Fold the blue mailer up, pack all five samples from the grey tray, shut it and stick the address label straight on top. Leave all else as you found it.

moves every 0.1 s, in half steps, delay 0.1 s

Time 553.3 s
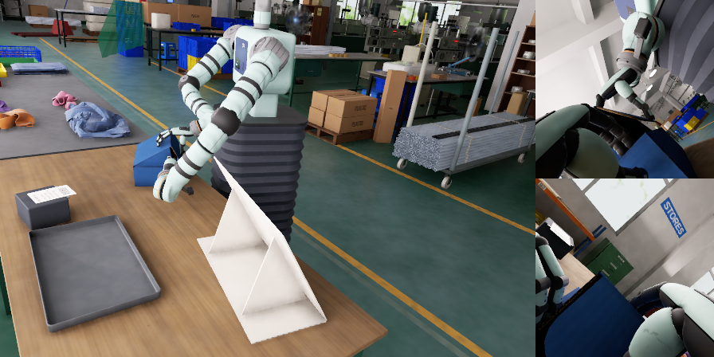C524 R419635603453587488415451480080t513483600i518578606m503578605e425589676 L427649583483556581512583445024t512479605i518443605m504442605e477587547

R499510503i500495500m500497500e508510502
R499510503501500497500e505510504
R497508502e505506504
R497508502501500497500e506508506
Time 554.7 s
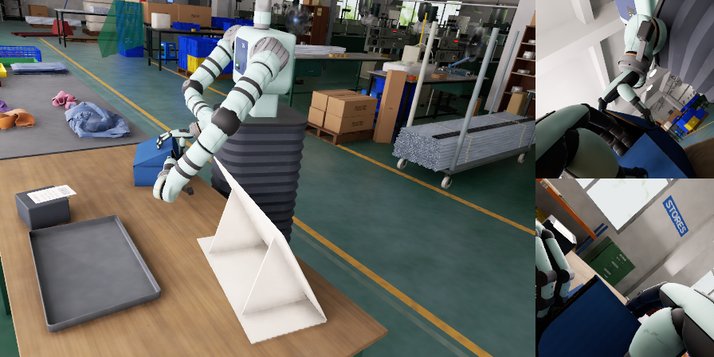C524 R419637603454588488414453479074t513488601i518575606m503575605e428594679 L427649583482556581512583445025t512479605i518442605m503442605e477587547

R495494503e503506505
R492494502t500504502i500497500e503504505
R491498500m500499500e502504503
R491498500t499505502m500498500
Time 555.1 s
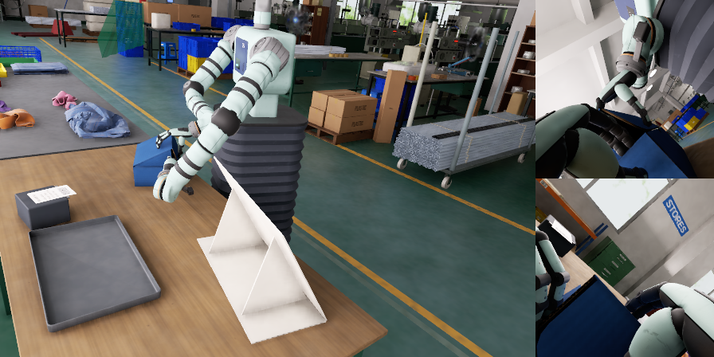C524 R418636603454588488414453479073t513488602i518573605m503574605e429595680 L427649583482556581512583445025t512479605i518442605m503442605e477587547

R491498500t500509503
R493498499i500498500m500498500
R496498500t500509503m500498500
Rt500508502i500498500m500498500
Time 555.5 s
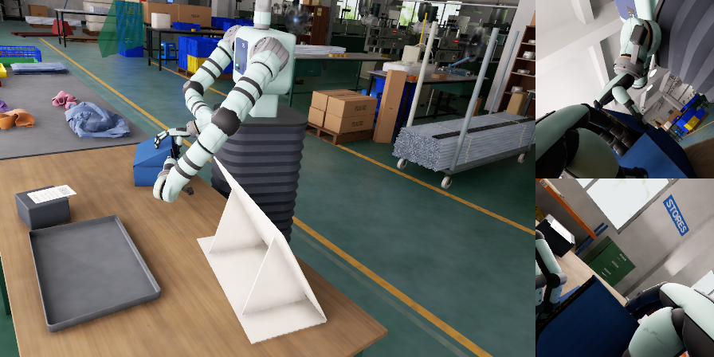C524 R417636602455588488414453479070t513489603i518571606m503572605e428595680 L427649583482556581512583445025t512479605i518442605m503442605e477587547

Rt500508502i500498500m500498500
Rt500508502i500497500m500498500
Rt500509502i500495500m500496500
R498498501 Lm500505499
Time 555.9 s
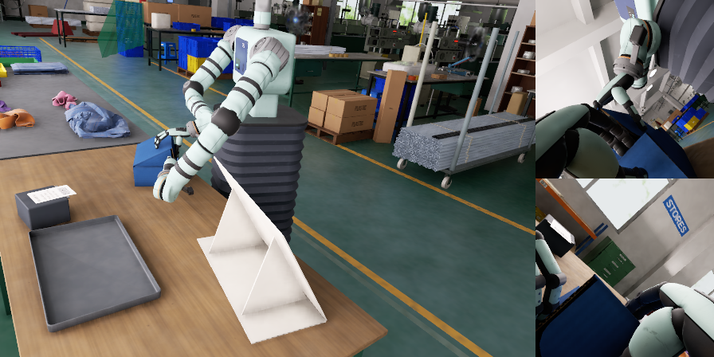C524 R417636602454588488414453479066t513492604i518570606m503571605e428595680 L427649583482556581512583445025t512479605i518442605m503442605e477587547

hold
R499498503t500509502i500495500m500497500
hold
R501500502 Li500507498
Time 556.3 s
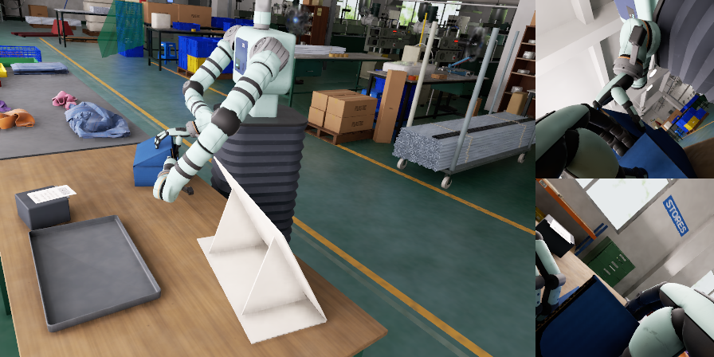C524 R416636602454588488414453479063t513493604i518569606m503569605e428595680 L427649583483556581512583445025t512479605i518442605m503442605e477587547

R502504503m500497499
R504506503501500497500 Lm501505498
R504508503502500495500t500506501i500495499
R505508504501500490500
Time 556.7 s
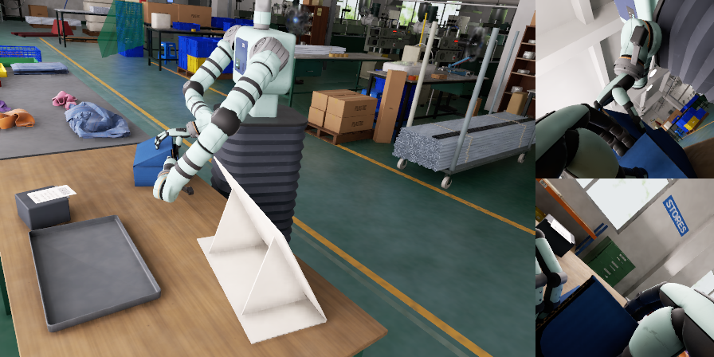C524 R417637602455588488414453479061t513495605i518569606m503569605e428595680 L427649583483556581512583445024t512479605i518443605m503443605e477587547

R504504503502500487500 Lm500504499
R504502503503500485500
R504502503504500482500 Li499506499
R504502503504500482500m500496500
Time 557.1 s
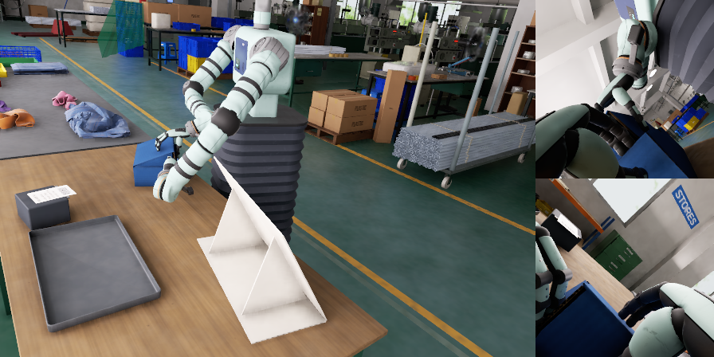C524 R418638603462592490410461479061t513495605i518568605m503569605e428595681 L427649583483556581512583445024t512479605i518443605m504443605e477587547

R504502503504500482500i500496500
R501502502504500482500 Li500506499m499503500
R501502502504500482500t499504501e490492499
R504502503504500482500t500506501i500498500e490492499
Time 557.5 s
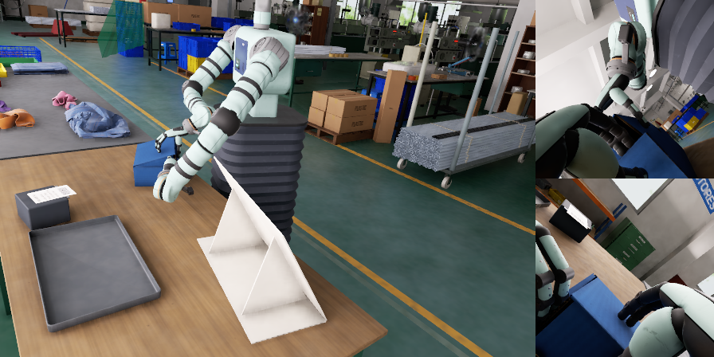C524 R418638603475596493406474478059t513496605i518567605m503569605e427595682 L427649583483556581512583445024t512479605i517442605m504443605e477587547

R504502503505500481500i500497500
R502502503505500484500
R504504503502500487500
Ri500498500
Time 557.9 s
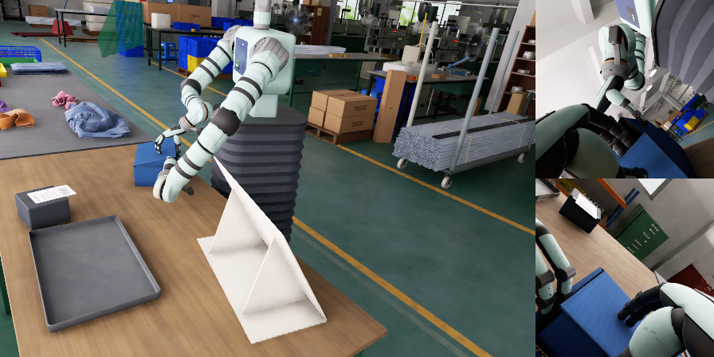C524 R419639603487599496404486477056t513500606i518567605m503569605e425593682 L427649583483556581512583445025t512479605i518442605m503442605e477587546

Rt500501500 Li500507499
hold
Rt499500500i500499500m500497500
Rt500499500 Lm501504499
R501502502502498495500t500498500 Li500507498
R504504503502498492500i500507500m500505500
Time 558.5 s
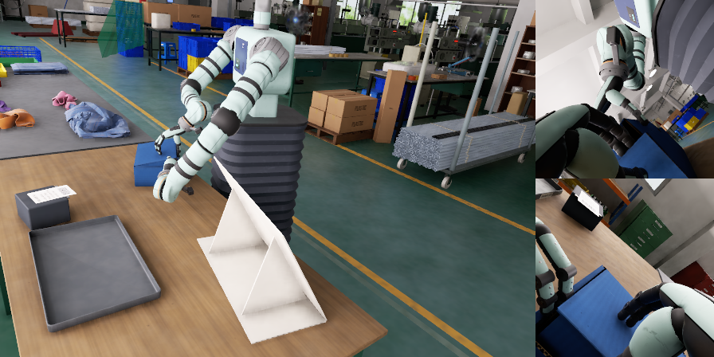C524 R419639603489599496403488477056t513499606i518567605m503569605e425593682 L427649583483556581512583445025t512479605i518442606m503442605e477587546

R505506502502500487500t500504499i500510500m500507500
R507508501505500484500i500511500m500508500
R505508502504500482500i500505500m501507500
R504510503504500482500i500501500
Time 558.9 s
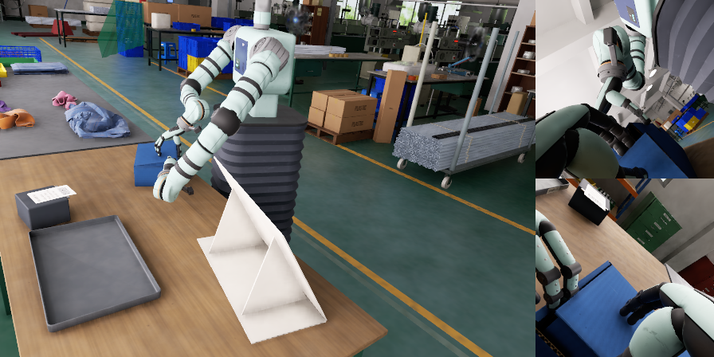C524 R420640603497600498403497477060t513502605i518575605m503574605e425593682 L427649583483556581512583445024t512479605i518443605m504442605e477587547

R502510503504500482500i500499500m501504501 Lm500504500
R505516504505500484500i500498500
R506520503503500485500i500496500 Li499506499
R506524503504500486500m501501502
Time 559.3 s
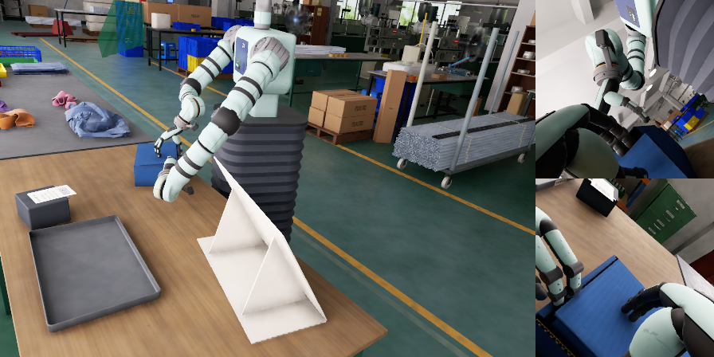C524 R421640603507600501403507477063t513503605i518579605m503578604e425593682 L427649583482557581512582445024t512479605i518443605m504443605e477587547

R506526503i500494501m501500503
Ri500493501m501499503
Ri500492501
R506526503502498487500i500491501m501498504 Li500505499
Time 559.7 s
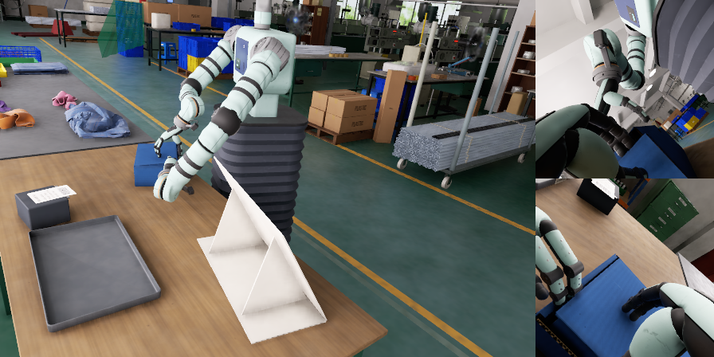C524 R421640603508600501403508477063t513503605i518580605m503579603e425593681 L427649583482557581512582445024t512479605i517443605m504443605e477587547

Ri499490501 Lm500503500
Rm501497504
Ri499489501 Lm500502500
R507524505503500489500m502498504e498498501
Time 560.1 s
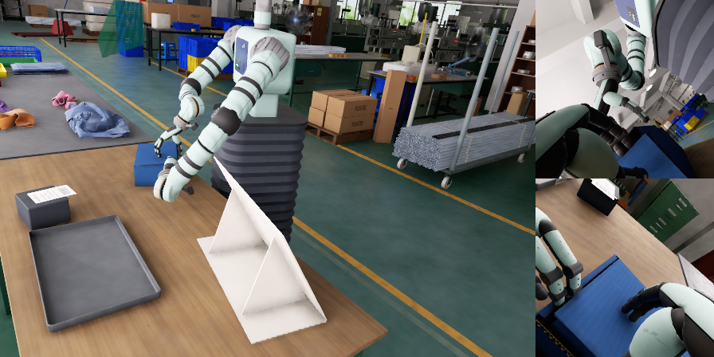C524 R421640603508600501403508477062t513503605i518579605m503577604e425593681 L427649583482557581512582445024t512479605i517443605m504443605e477587547

R505518504502500492500i500489501m502498504
R502512503502500495500m502499504 Li501505499m500502499
R502506503500500496500
R502504503500500496500i500497500m501501503
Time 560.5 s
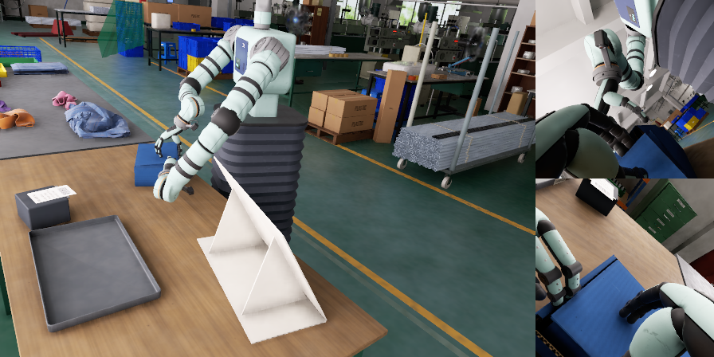C524 R420640603507600501403507477057t513503605i518570606m504574606e425592681 L427649583483556581512583445024t512479605i517443605m504442605e477587547

R502506503500500496500i500505500 Li500505499
Ri500508499m500502501
hold
Rm500502500
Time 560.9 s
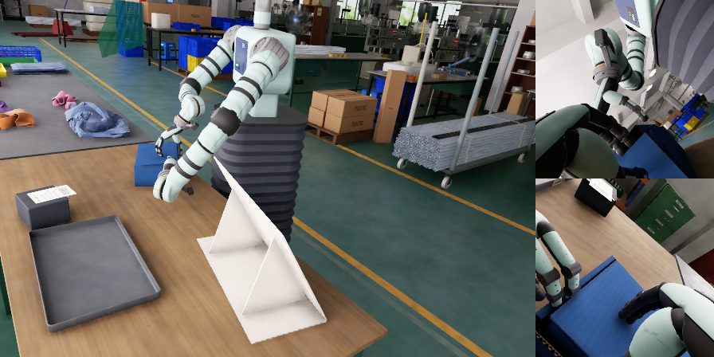C524 R420640603507600500403507478057t513503605i518572606m504574607e425592682 L427649583483557581512582445025t512479605i518442605m503442605e477587547

Rm500502500 L502502503
Rm500503500 L501498502
Rm500503500 L502494499i499505499m500503500
Rm500503500 L504490495i499505499
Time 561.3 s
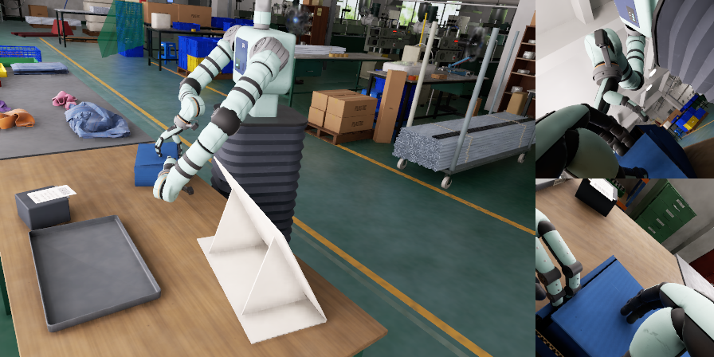C524 R421640603507600500403507477059t513503605i518575605m504575606e425592682 L427649583483557580512582444024t512479605i518443605m503442605e477587546

L507486487
Rm500503500 L508478477i499500500m499500500
R499506503 L507472475i500496501m500498501
R499508503 L506470478m500498500
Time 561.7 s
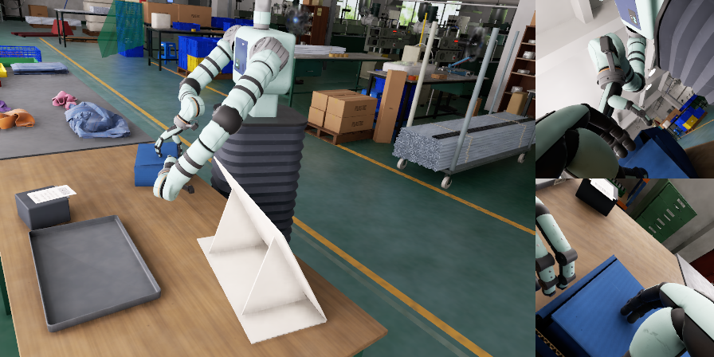C524 R421640603508600501403507477060t513503605i518575605m504575605e425593682 L428646579483557580512582444021t512479605i517447604m503445605e479584543

R502510503m500504501 L505474484
R502512503 L503480489
L502486495
R500512504
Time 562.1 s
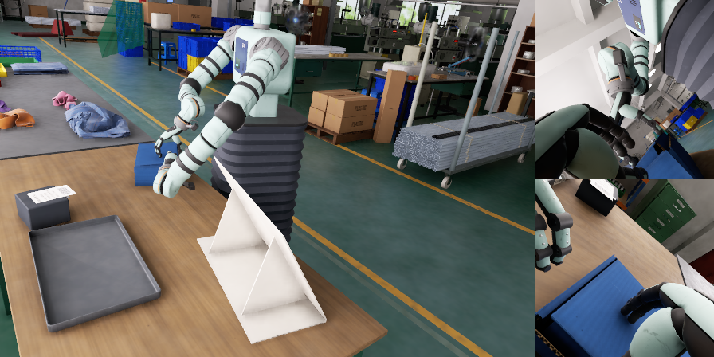C524 R420641603507600500403507477059t513503605i518576605m504575604e425593682 L429641575483557580512582444024t512479605i517443605m503443605e481580539

Ri500500501m500505502 L500496500
hold
hold
Rm500506502
hold
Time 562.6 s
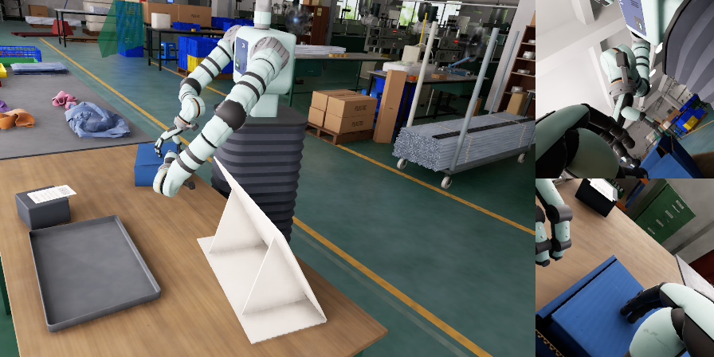C524 R421640603506600500403506477059t513503605i518576606m504575605e425593682 L429640575483557580512582444024t512479605i517443605m503443605e481579538

L497500502
hold
hold
hold
R499496507t500505500i500496500m500496501 L498496501497500502500t500505500i500495500m500495500
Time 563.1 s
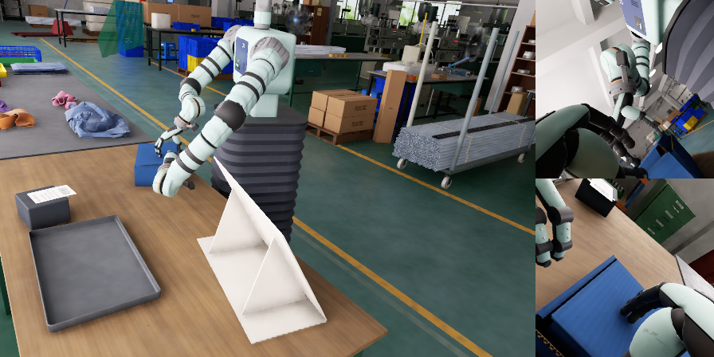C524 R421640603506600500403506477059t513503605i518575606m504575605e425593682 L429641575483557580512582444024t512479605i517443605m503443605e480580539

R497480515t500511500i500491500m500489501 L499494503493498504500t500510500i500489500m500489500e501484490
R495472532496498497500t500512500i500490500m500488500 L501492506492498507500t500515500i500484500m500484500e506480485
R496476550490496499500t500511500i500490500m500488500 L502492512491498508500t500518500i500482500m500482500
R496486566488494500500t500510500i500489500m500489500e474506576 L503494517489498509500t500517500i500483500m500484500
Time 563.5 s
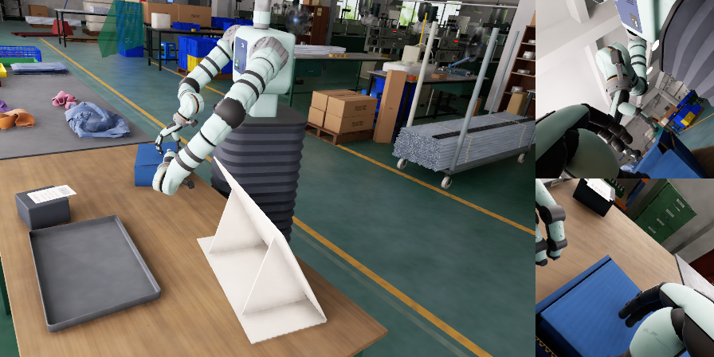C524 R420637606508600499403507477044t513511605i518568606m504567606e423593686 L428640575480560578510580441041t512487605i517434606m503433605e481577537

R494488575487494501500t500509500i500494500m500494500e473498586 L503492517489498509500m500489500
R492494576487494501500t500503500i500493499m500495499e477496591 L501494518489498509500
R493496573487494501500t500504499e483492592 L500496516489498509500
R492496571487494501500t500505499i500493499m500496499e487484592 L500496516491498508500
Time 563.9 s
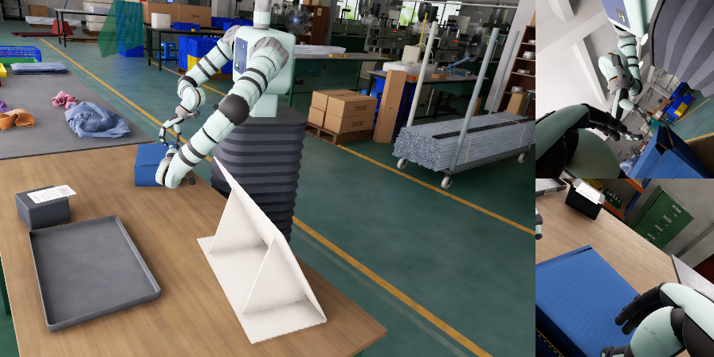C524 R418635621508599489404504472025t513521605i518559606m504558606e418594705 L428640578475565572506575434074t512504605i517417606m503417605e484573534

R489498570487494501500t500501500i500499500m500499500e490478593 L501496518489498509500
R489502570484494500500t500505499i500497499m500498499e494474595 L500498521489498509500
R492504571484494500500t500499500i500502500m500501500e501470596 L498498522489498509500
R493504573484494500500e506466593 L500498521489498509500
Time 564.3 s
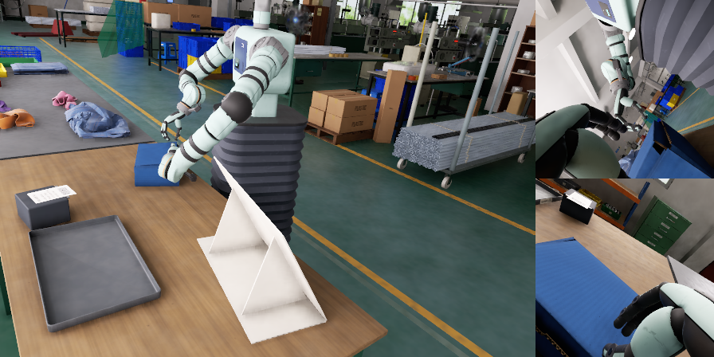C524 R415635636508597478406500467018t513524604i518554605m504555605e416589726 L428640581470569566502570428075t512504605i517417606m503417605e486571532

R494506570484494500500i500502501 L500498521489498509500
R493518561485492502500 L500500521491498508500
R495532549485494502500 L500504521491498508500
R497548531487496501500 L498512522491498508500
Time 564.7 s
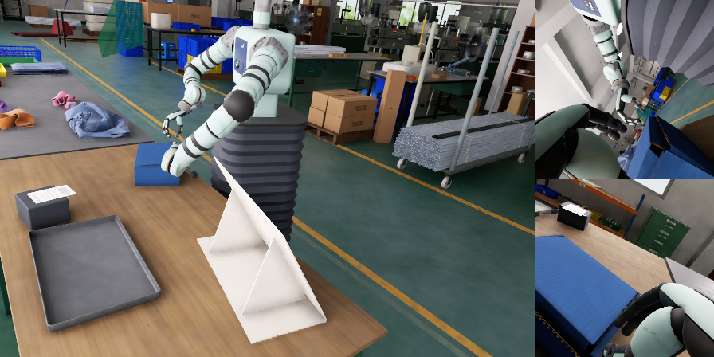C524 R414637651509594467408495462020t513523604i518556605m504556605e418582746 L427640586464572559499563423075t512504605i517417606m503417605e488570531

R498558517488496500500e522512515 L498516522491498508500
R501550506 L501516513
R502532499 L501512506497500502500
R503514498
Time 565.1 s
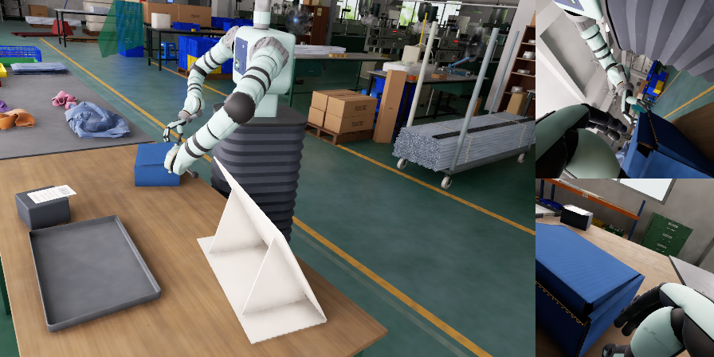C524 R413649655510591460409492460020t513523604i518556605m504556605e424584750 L426644589460574554497559419075t512504605i517417606m503417605e488572532

hold
hold
L501498502
hold
hold
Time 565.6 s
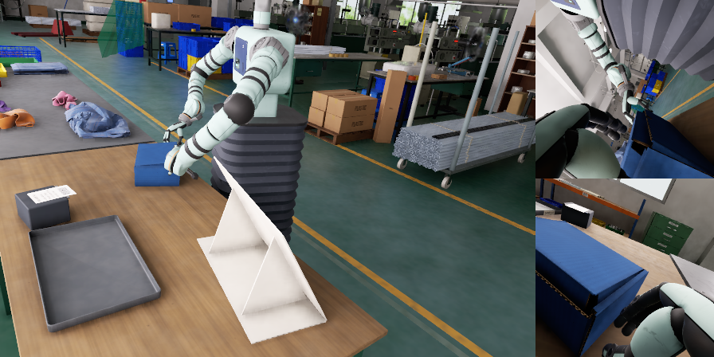C524 R413651655510591460409492460020t513523604i518556605m504556605e424586750 L426645590460574554497558418075t512504605i517417606m503417605e487572532

L503496501
R502496499
hold
L503498501
hold
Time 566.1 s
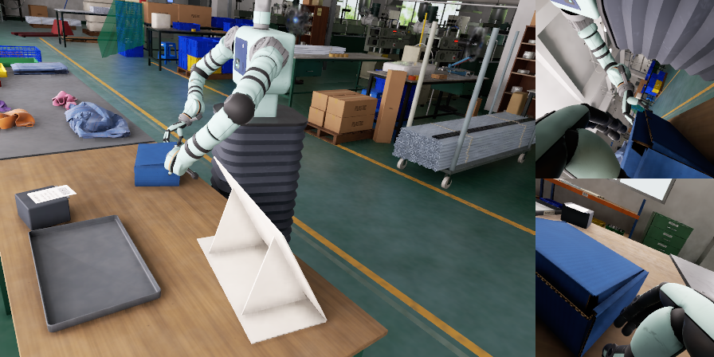C524 R413651655510591460409492460020t513523604i518556605m504556605e424586750 L426645590460574554497558418075t512504605i517417606m503417605e488572532

hold
R501498497 L500498504
R502498495 L500498509
R504498491 L500496512
R504498491 L500496512
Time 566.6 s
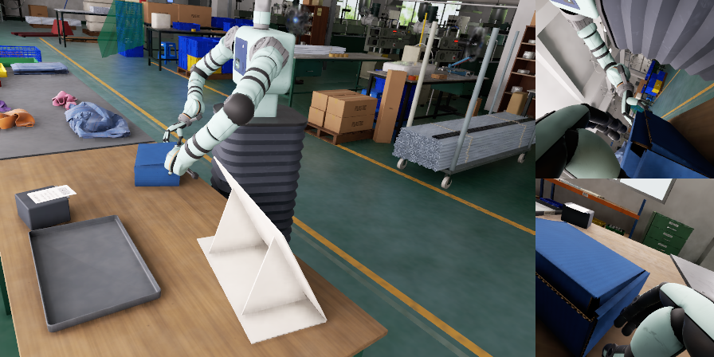C524 R413651654510591460409492460020t513523604i518556605m504556605e424586749 L426645591460574554497558418075t512504605i517417606m503417605e487572532

R504498491 L501498513
R502496492 L499498514
R501494493501498497500 L496494509501500497500t501499500
R499490494500498496500 L496492505503500494500
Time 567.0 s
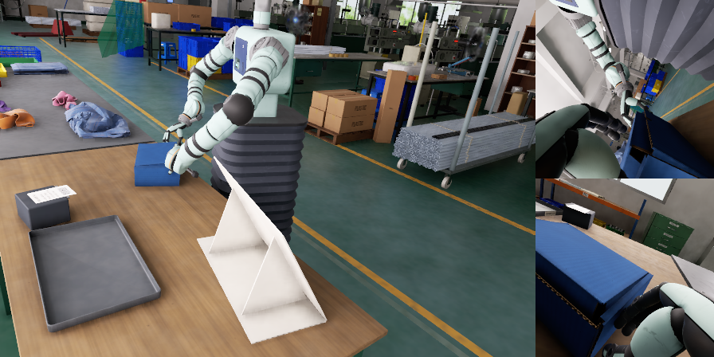C524 R413651652510591460409492460019t513523604i517554605m504556605e424587747 L426645593460574553498557418079t512508604i517417606m503417605e487573532

R497488495501500493500i501502500 L493490504503500494500t501495501
R497488495502500492500 L492488502503502494500t501493501
R498486497502500492500i502503500 L494486501502502492500t500491502
R496486497501500493500i502504501 L495486503502500492500t500490502
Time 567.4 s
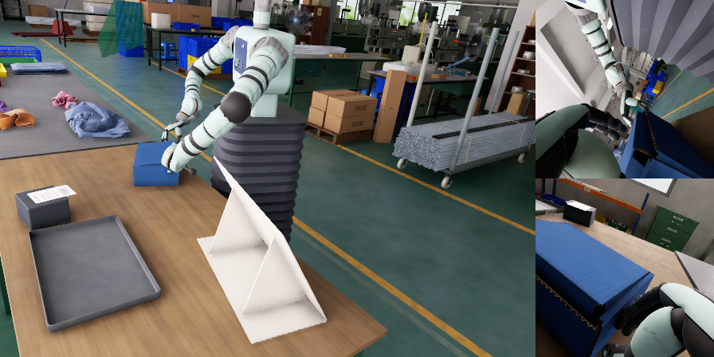C524 R412649651515591461408498460019t513523604i517553604m504556605e421585746 L424643593464576555501559419081t513510603i517417606m503417605e485572532

R496486497500500491500 L495486503504500491500t500489502
R498486497501498490500 L495488503505500493500t500488502
R498488497i501504501 L496490505503500494500t501488502
R500490496500500496500e486488492 L497492506t501487502
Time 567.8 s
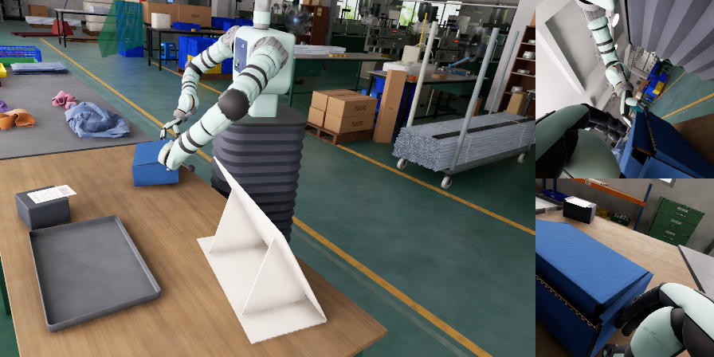C524 R411647651520591463408504460019t513523604i518554605m504556605e418582746 L423641592469577556505560420079t513508603i517417606m503417605e483570532

Ri501505502
Ri502505502 Lt500487503
Lt500486503
Ri502505501 Lt500485503
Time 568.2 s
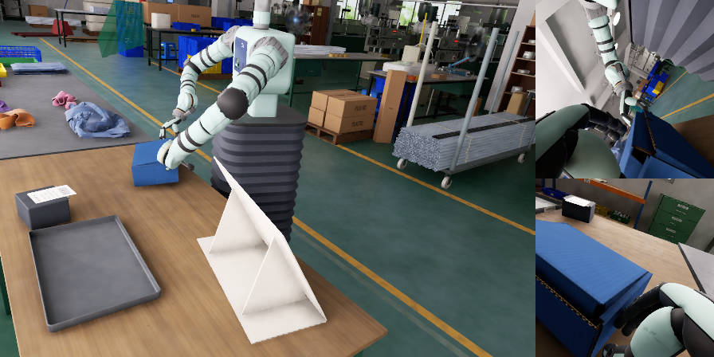C524 R411646651521590463408505461020t513523604i517555606m504556605e417580745 L423641592470578556506560420080t513509603i517417606m503417605e483569532

Lt500483503
L499496507
R503494496501498497500i502505501 L497494506503502496500t500482502
R500490496501498493500 L494490506503502494500t500481502
R497486495500498491500 L491488505505500493500
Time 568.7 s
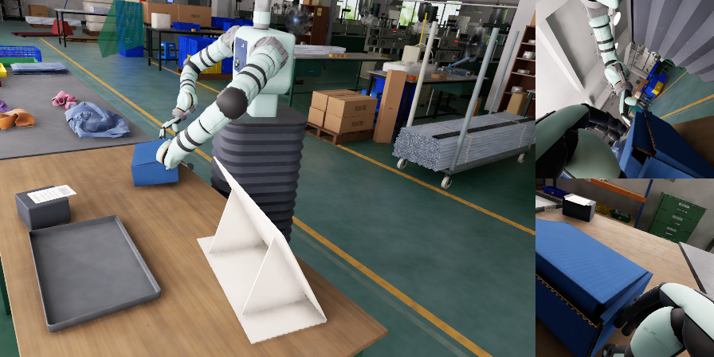C524 R411646651523590464408507460020t513523604i517555606m504556605e416579745 L422640592472578556507559420078t512507604i517417606m503417605e482569532

R494484494501498490500 L490486506506500490500t501482502
R493484492500500488500 L488486507506502490500t501482502
R493484492500500488500 L488484507506502490500
R496484493502498487500 L490484506506500490500t501482502
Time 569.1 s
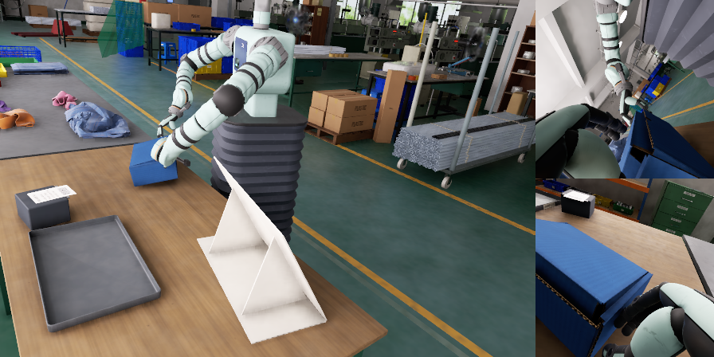C524 R409643650530589465409515461020t513523604i517555606m504556605e413575744 L420638591478579557511560421077t512506604i517417606m503417605e479567532

R496484493502498487500i503505500 L488484507506500490500
R495484491500498488500 L488486507505500488500t502481502
R493484492500498488500 L487486505505500488500
R492484493500500488500 L487486505506502490500
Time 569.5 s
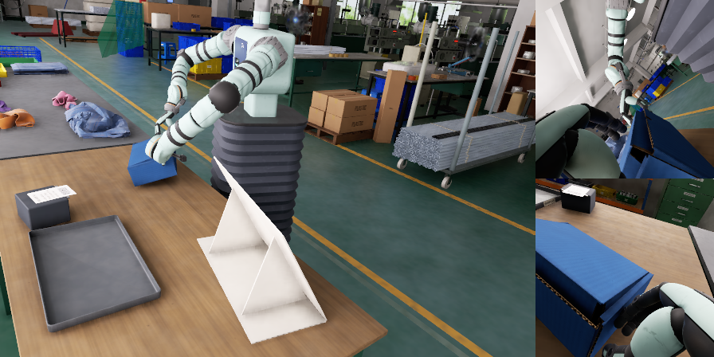C524 R407640650538587467411524461019t513523604i518555604m504556605e409570742 L417635590484580558517560422077t512506604i517417606m503417605e476565533

R492484493500500488500i503506502 L488486507506502490500
R493486492502498487500 L486486508506500490500
R495486491500498488500 L488488507506500490500
R497488490500498491500i502507502 L491490508505500493500
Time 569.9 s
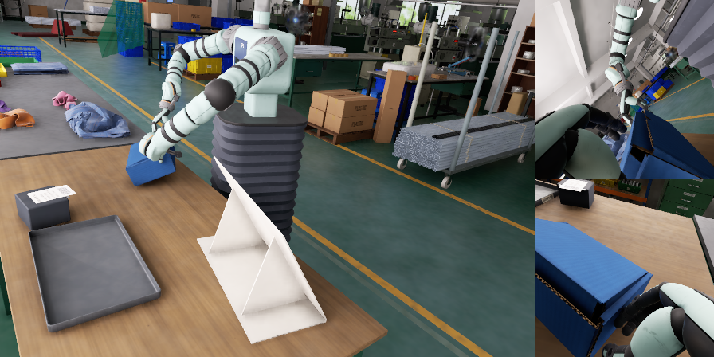C524 R404638649545584469413532462020t513523604i518555605m504556605e405564740 L415633590491579560522561424076t513506604i517417606m503417605e473564534

R500492491 L493492508504500495500t501481502
R502494492500500496500 L496494509
R503496494499500498500
Lt501480503
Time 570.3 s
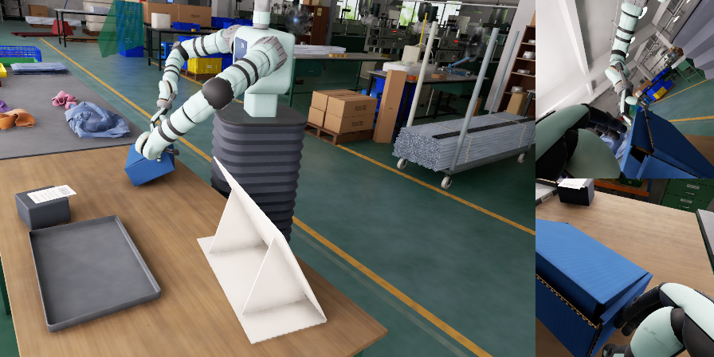C524 R403637649548582469415536462019t513523604i518554605m504556605e404562738 L413632589494579561524560424077t513506604i517417606m503417605e471563535

R506496494i503508501
hold
R503494494498498497500 L499494510505500497500
R499490494499498494500 L493492508506500494500t502479502
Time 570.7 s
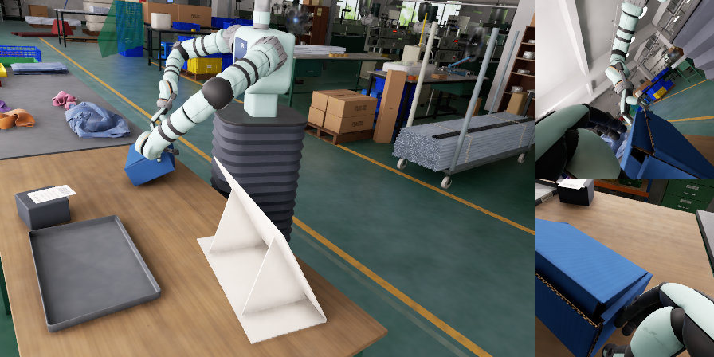C524 R403637649548582469415536462020t513523604i518556605m504556605e404562739 L413632589494579561524560424077t512506604i517417606m503417605e471563535

R495488491500498491500 L491492508505502493500t502479502
R494488490501498490500 L488492507504502491500
R492490491500500488500e485476477 L488492507506500490500
R493490492500500488500e487478480 L488492507507500492500
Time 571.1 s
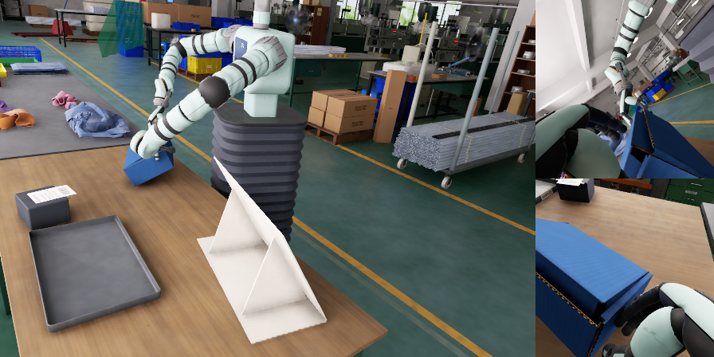C524 R401635648553579471417542463020t513523604i518556605m504556605e402558737 L411631589500578562528560425077t513506604i517417606m503417605e468563536

R498492492
R502496492498500501500i503506502 L499496510503500501500
R508500493497500506500 L503500510501500506500
R510504494496500509500 L505502509501500511500t501480502
